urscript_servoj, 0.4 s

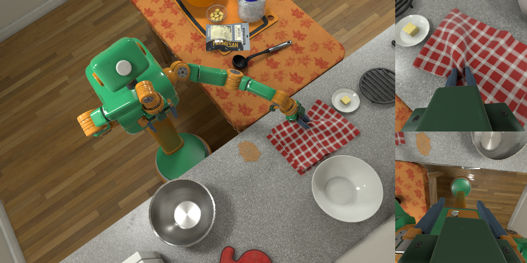R joints 153 2 -97 76 -27 101 -104, 226 17 317, 0 0 -100, 0 -100 0, 80. L joints 45 50 -18 48 35 -60 22, 472 521 18, 45 38 -81, 65 -76 0, 20. Torso joints 843. Camera 734 -13 1334, -37 9 -93, 56 81 -14
servoj([2.6781, 0.0436, -1.6950, 1.3305, -0.4745, 1.7670, -1.8106]) # right
rq_move(0) # right
servoj([0.7875, 0.8778, -0.3212, 0.8390, 0.6145, -1.0544, 0.3804]) # left
rq_move(192) # left
set_torso([0.843])

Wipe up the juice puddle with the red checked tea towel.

servoj([2.6755, 0.0369, -1.6963, 1.3190, -0.4759, 1.7712, -1.8141]) # right
servoj([0.8055, 0.8649, -0.3255, 0.7983, 0.6167, -1.0427, 0.3611]) # left
rq_move(238) # left
